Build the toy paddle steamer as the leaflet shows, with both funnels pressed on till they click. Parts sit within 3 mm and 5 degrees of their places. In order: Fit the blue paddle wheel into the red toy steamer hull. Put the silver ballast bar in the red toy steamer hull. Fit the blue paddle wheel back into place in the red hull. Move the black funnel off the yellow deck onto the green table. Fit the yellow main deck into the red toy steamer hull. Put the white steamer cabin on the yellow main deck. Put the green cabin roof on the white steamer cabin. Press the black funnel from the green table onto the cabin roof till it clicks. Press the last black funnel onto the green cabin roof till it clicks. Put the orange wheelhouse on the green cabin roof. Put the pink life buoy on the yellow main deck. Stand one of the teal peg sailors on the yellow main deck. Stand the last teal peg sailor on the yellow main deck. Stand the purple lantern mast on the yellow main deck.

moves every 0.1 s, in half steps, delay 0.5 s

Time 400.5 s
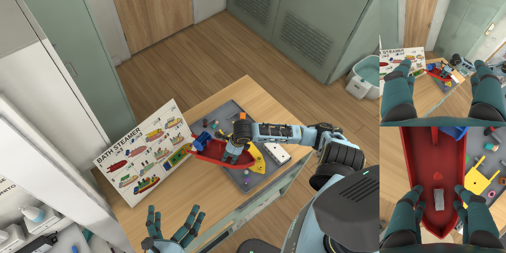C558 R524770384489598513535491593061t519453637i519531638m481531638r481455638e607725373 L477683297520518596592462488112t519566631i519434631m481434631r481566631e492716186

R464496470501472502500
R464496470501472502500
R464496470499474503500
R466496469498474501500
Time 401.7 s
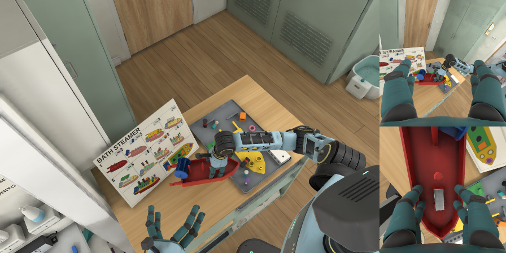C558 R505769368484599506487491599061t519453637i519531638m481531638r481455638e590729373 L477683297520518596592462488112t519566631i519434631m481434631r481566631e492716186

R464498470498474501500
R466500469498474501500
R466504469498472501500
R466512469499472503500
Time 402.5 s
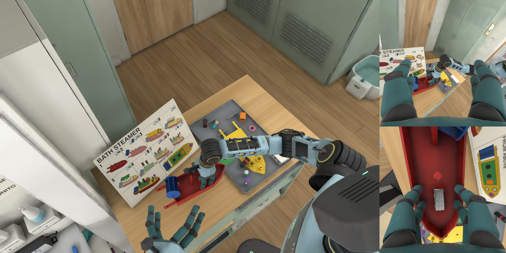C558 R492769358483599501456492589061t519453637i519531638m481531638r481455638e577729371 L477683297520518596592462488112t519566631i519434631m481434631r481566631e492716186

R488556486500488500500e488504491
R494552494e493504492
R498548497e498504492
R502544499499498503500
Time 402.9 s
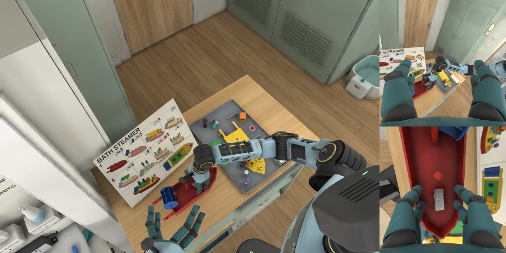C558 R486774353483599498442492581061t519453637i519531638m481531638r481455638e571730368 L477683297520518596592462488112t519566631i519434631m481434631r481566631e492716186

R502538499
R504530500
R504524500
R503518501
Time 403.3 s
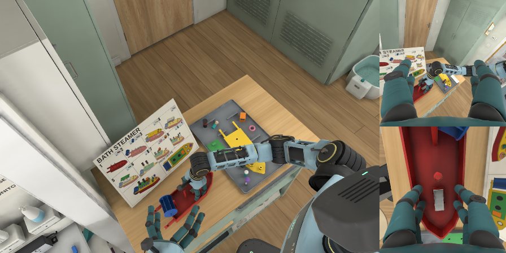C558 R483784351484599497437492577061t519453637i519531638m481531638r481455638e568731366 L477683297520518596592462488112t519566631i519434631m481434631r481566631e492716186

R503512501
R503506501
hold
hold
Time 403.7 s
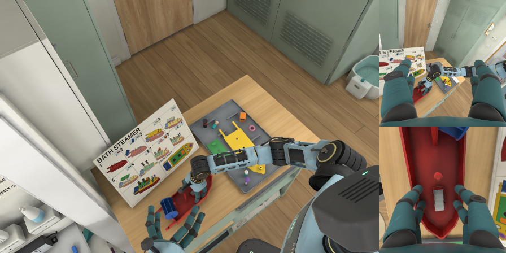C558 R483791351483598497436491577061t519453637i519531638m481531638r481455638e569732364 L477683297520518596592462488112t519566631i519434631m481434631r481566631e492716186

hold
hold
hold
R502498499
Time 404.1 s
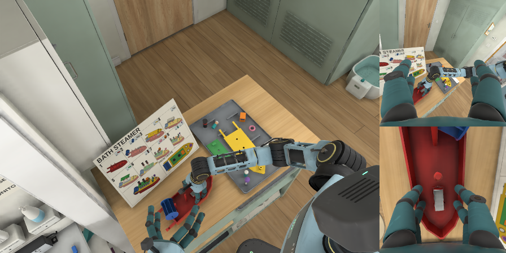C558 R483793351483598497436491577061t519453637i519531638m481531638r481455638e569732364 L477683297520518596592462488112t519566631i519434631m481434631r481566631e492716186

R502500499
R502502499
R502504499
R503504498
R503506498
R503506501
R503506501
R502504499
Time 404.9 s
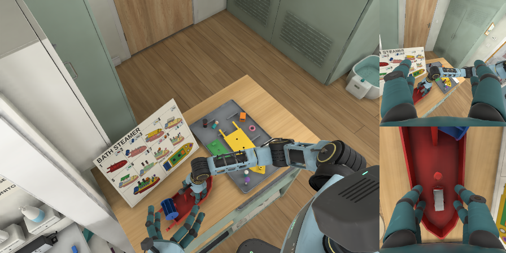C558 R483794351483598497436491577061t519453637i519531638m481531638r481455638e569732363 L477683297520518596592462488112t519566631i519434631m481434631r481566631e492716186

R502506499
R502506499
R502510499
R502500499
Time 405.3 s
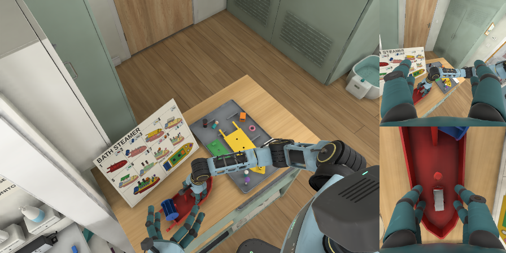C558 R483795351483598497436491577061t519453637i519531638m481531638r481455638e569732363 L477683297520518596592462488112t519566631i519434631m481434631r481566631e492716186

hold
hold
hold
R503500501
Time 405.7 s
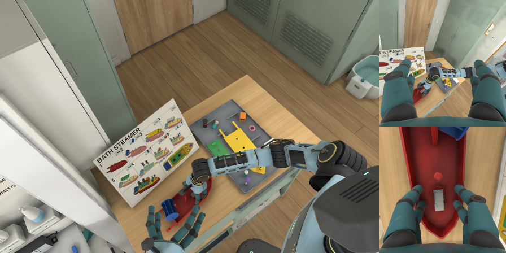C558 R483796351482598497436491577061t519453637i519531638m481531638r481455638e569733363 L477683297520518596592462488112t519566631i519434631m481434631r481566631e492716186

hold
hold
hold
hold
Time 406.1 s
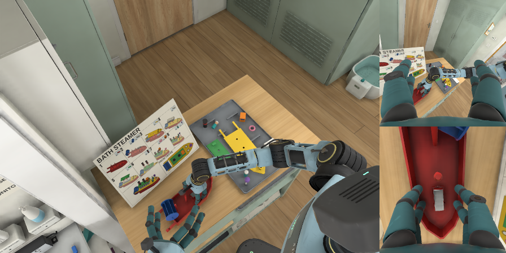C558 R483796351482598497436491577061t519453637i519531638m481531638r481455638e569733363 L477683297520518596592462488112t519566631i519434631m481434631r481566631e492716186

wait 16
Rt500473488i500532492m500532491r500466485
Rt500488493i500506494m500506493r500485492
Rt500493494i500503494m500503493r500490493
Rt500502497i500504497m500505497r500498496
Rt500508499r500504498
Rt500511500m500505500r500508499
Rt500511500r500510499
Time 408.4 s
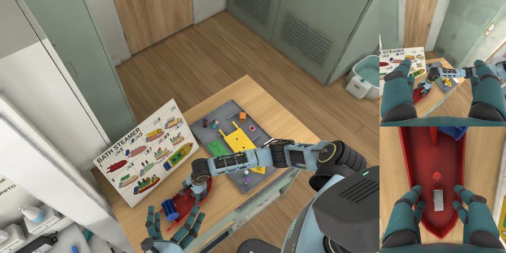C558 R483796351482598497436491577061t519452635i519528636m481528636r481453636e569733363 L477683297520518596592462488112t519566631i519434631m481434631r481566631e492716186

Rt500511500r500511500
R502498499t500502500m500501500r500506500
R502492499t500513498i500479494m500480495r500521497
R502486499t500525493i500462484m500463485r500538487
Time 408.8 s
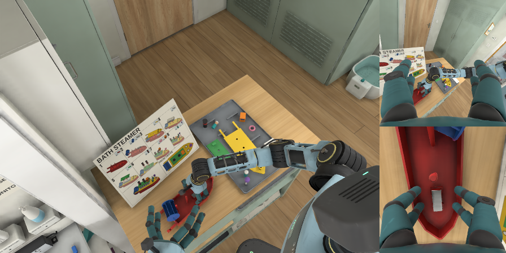C558 R484796351483598497436491577059t519454631i519530631m481528631r481454632e569733363 L477683297520518596592462488112t519566631i519434631m481434631r481566631e492716186

R503476501t500531489i500460479m500461480r500542481
R503466501t500493502i500518504m500518504r500489502
R503454501r500477507
R503446501
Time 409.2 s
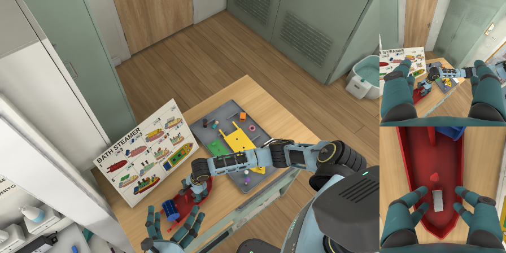C558 R483796351483598497436491577049t519464631i519530631m481529631r481465631e569733363 L477683297520518596592462488112t519566631i519434631m481434631r481566631e492716186

R503446501
R502450499t500498500
R502458499
R500468500
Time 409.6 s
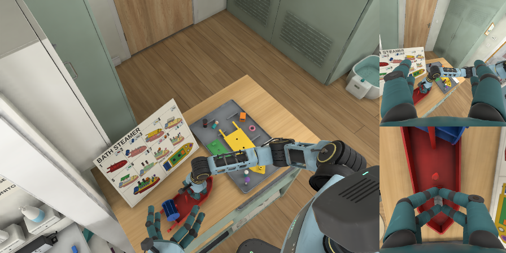C558 R483792351482598497436491577012t519480628i519509625m481511626r481485627e569732364 L477683297520518596592462488112t519566631i519434631m481434631r481566631e492716186

R501480502
hold
R503496501
hold
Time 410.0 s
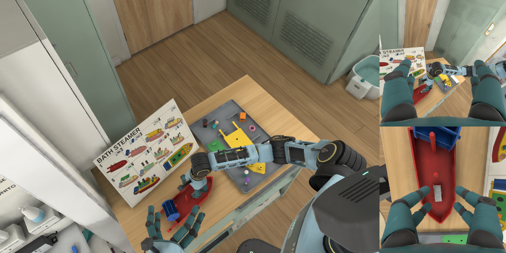C558 R483783351482598497436491577045t519469631i519530631m481530631r481469631e569731366 L477683297520518596592462488112t519566631i519434631m481434631r481566631e492716186

hold
R497496495497502502500t500493500i500507500m500508500r500493500
R491494492491506505500t500481500i500519500m500520500r500481500
R481488483485510511500t500480500i500520500m500520500r500480500
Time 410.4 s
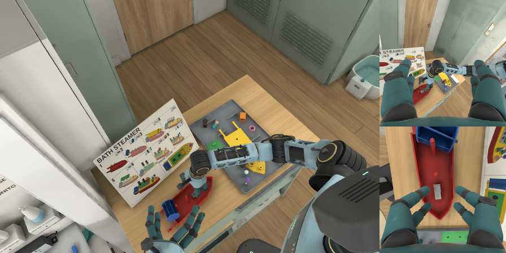C558 R483780351483598497436491577045t519469631i519531631m481531631r481469631e568730366 L477683297520518596592462488112t519566631i519434631m481434631r481566631e492716186

R474484478480512514500
R465480471476516518500
R461478467473518522500
R457476465470518524500
R456476463469518527500
R454474464469518527500
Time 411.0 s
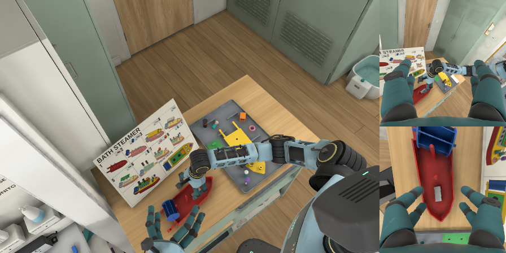C558 R482779350480598493439493579075t519453631i519545631m481545631r481455632e568731366 L477683297520518596592462488112t519566631i519434631m481434631r481566631e492716186

R455476461470518528500
R455478461470516528500
R455480461471514530500
R459484464472514527500
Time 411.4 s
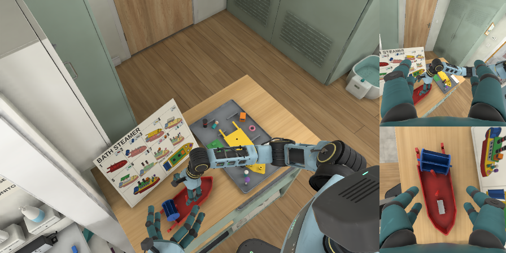C558 R475775344468593481447499585087t519448631i519551631m481551631r481448631e568732363 L477683297520518596592462488112t519566631i519434631m481434631r481566631e492716186

R464486470477512524500
R473494476482510522500
R480498481487508517500
R489504488493504511500
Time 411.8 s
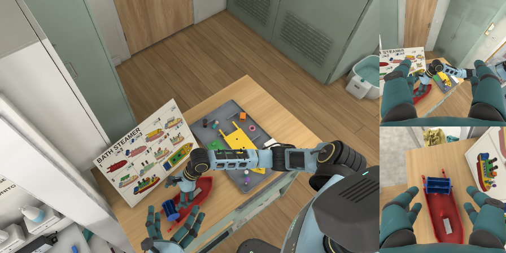C558 R466771338452583470455507589088t519448631i519552631m481552631r481448631e569735358 L477683297520518596592462488112t519566631i519434631m481434631r481566631e492716186

R493504492495502507500
R498504497
hold
hold
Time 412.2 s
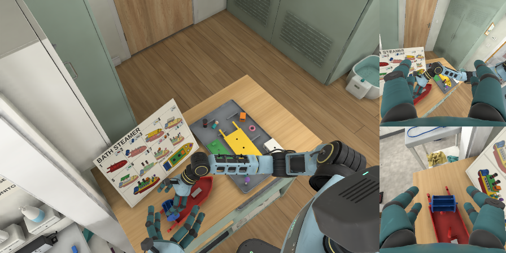C558 R459769332439570462460514591088t519448631i519552631m481552631r481448631e569738353 L477683297520518596592462488112t519566631i519434631m481434631r481566631e492716186

hold
R503508498
R502518496502498499500
R502530496
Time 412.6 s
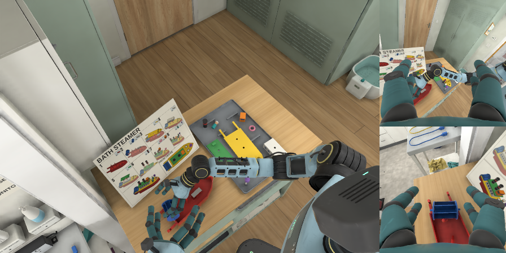C558 R457769330435565461461516591088t519448631i519552631m481552631r481448631e570739351 L477683297520518596592462488112t519566631i519434631m481434631r481566631e492716186

R501540497501498502500
R501546497
R502548499
R503542498
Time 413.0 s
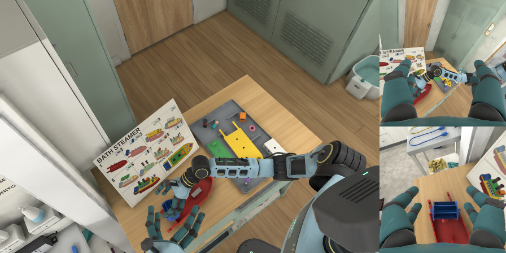C558 R457770330435565461461516591088t519448631i519552631m481552631r481448631e570739351 L477683297520518596592462488112t519566631i519434631m481434631r481566631e492716186

R504534500
R503524501
R503516501
hold
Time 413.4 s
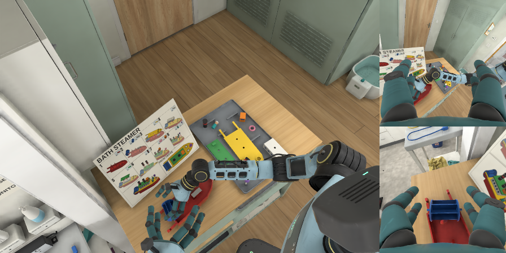C558 R457777329435565461460515590088t519448631i519552631m481552631r481448631e569739350 L477683297520518596592462488112t519566631i519434631m481434631r481566631e492716186

hold
hold
hold
Rt500512500i500488500m500488500r500512500
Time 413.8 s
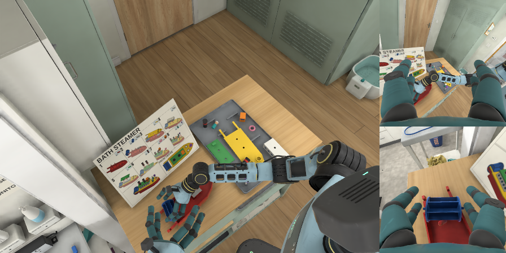C558 R457783329435565461460515590088t519448631i519552631m481552631r481448631e569739349 L477683297520518596592462488112t519566631i519434631m481434631r481566631e492716186

hold
Rt500511500i500488500m500488500r500511500
Rt500510500i500489500m500489500r500511500
Rt500507499i500488499m500488499r500512499
Rt500517497i500472494m500470494r500530494
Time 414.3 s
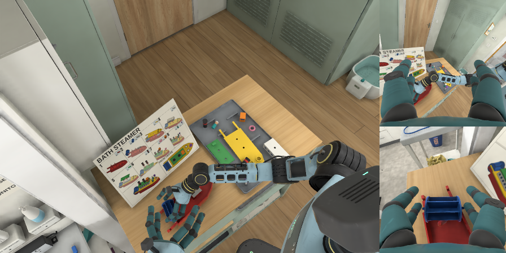C558 R457784329435565461460515591087t519448631i519551631m481551631r481448631e569739349 L477683297520518596592462488112t519566631i519434631m481434631r481566631e492716186

Rt500527492i500459484m500453484r500547484
Rt500524492i500465484m500451482r500548482
Rt500488503i500519505m500493500r500508500
Rm500492500r500509500
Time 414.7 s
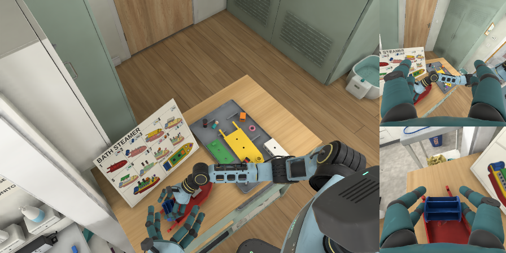C558 R457784329435565461460515591057t519464631i519537631m481540631r481459631e569739349 L477683297520518596592462488112t519566631i519434631m481434631r481566631e492716186

Rm500490500r500510500
Rm500488499r500512499
Rm500486499r500514499
Rm500485499r500515499
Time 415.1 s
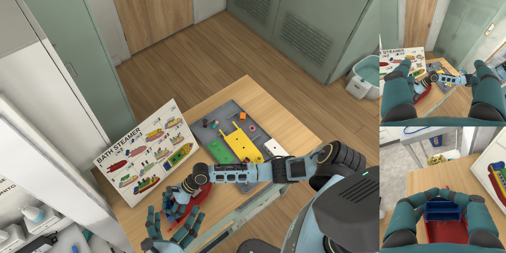C558 R457784329435565461460515591000t519488625i519500620m481539631r481460631e569739349 L477683297520518596592462488112t519566631i519434631m481434631r481566631e492716186

R503496501m500484499r500517499
R503484501m500483498r500518498
R502470499502498499500m500481498r500519498
R497454490504492502500m500480498r500520498
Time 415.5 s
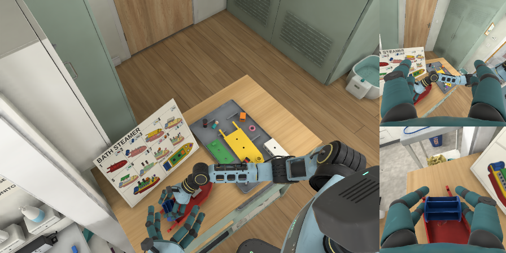C558 R457784329435565461460515591048t519467631i519531631m481540631r481460631e569739349 L477683297520518596592462488112t519566631i519434631m481434631r481566631e492716186

R489448481506482503500m500479497r500521497e478486517
R480460468510472506500m500477497r500523497
R476480461513466507500m500476496r500524496
R475498459511464507500m500475496r500525496
R479506463509468508500m500474495r500526495
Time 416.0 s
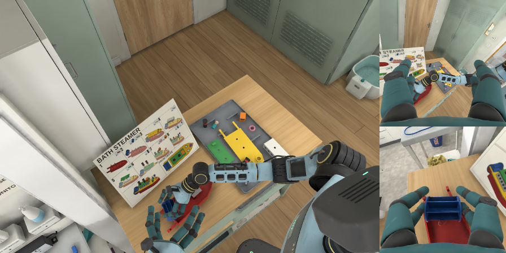C558 R457782329435565461460515590049t519467631i519532631m481540631r481460631e569739349 L477683297520518596592462488112t519566631i519434631m481434631r481566631e492716186

R485512469508474507500m500472495r500527495
R490516478506480506500m500471494r500528494
R495514487505488504500m500470494r500529494
R498512492m500469493r500531493
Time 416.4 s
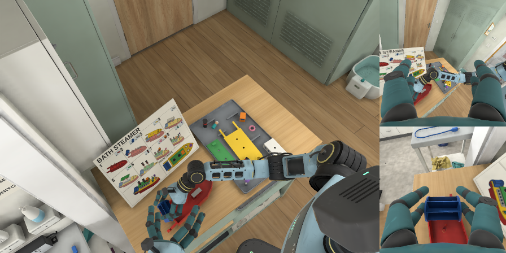C558 R454775325439566456448509585049t519467631i519533631m481540631r481460632e564737351 L477683297520518596592462488112t519566631i519434631m481434631r481566631e492716186

Rm500468493
Rm500467492r500533492
Rm500466492r500534492
R503498501m500465491r500535491
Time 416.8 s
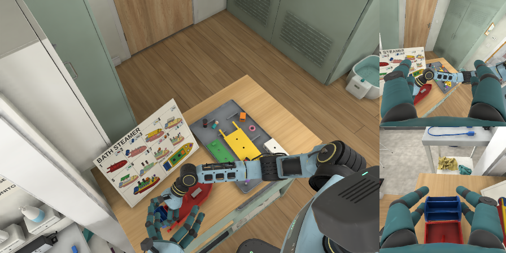C558 R451777319444566450434502575049t519467631i519533631m481540631r481461631e558734350 L476683297520518596592462488112t519566631i519434631m481434631r481566631e492716186

Rm500464491r500536491
Rm500463490r500537490
R503500501m500462490
R504504500499498498500m500461489r500539489
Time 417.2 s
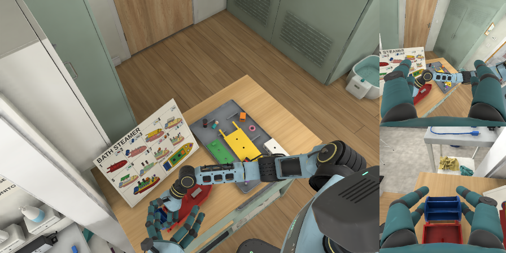C558 R450779318445566449433501574049t519467631i519533631m481540631r481461631e557734349 L477683297520518596592462488112t519566631i519434631m481434631r481566631e492716186

R506508499m500460488r500540488
R506512499m500459488
R504512500m500458487r500541487
R504514500m500457487r500542487
R503512501m500456486
R503512501r500543486
R503512501m500455486r500544486
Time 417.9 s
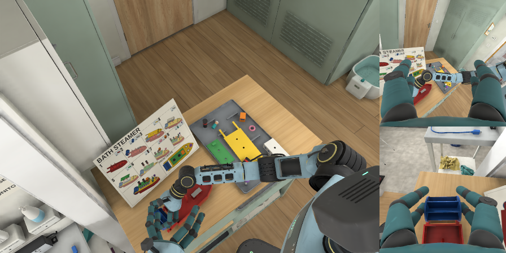C558 R450780318446566448432502573049t519467631i519533631m481539631r481461631e557734349 L477683297520518596592462488112t519566631i519434631m481434631r481566631e492716186

R503512501
R504512500m500455485r500545485
R503512501
R503512501
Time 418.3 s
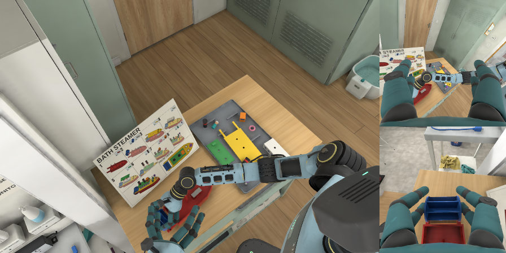C558 R450782318446566448432502573049t519467631i519533631m481539631r481461631e556734348 L477683297520518596592462488112t519566631i519434631m481434631r481566631e492716186

R503512501
R503514501
R504514500
R503512501
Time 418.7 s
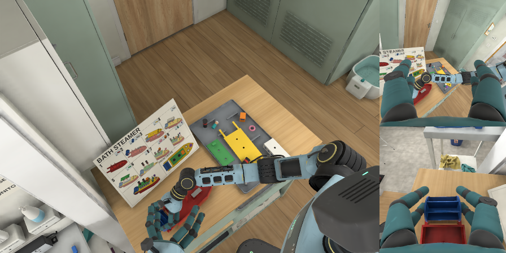C558 R451785318446566448432502573049t519467631i519533631m481539631r481461631e556734347 L477683297520518596592462488112t519566631i519434631m481434631r481566631e492716186

R504512500
R503512501
R503512501
R503512501
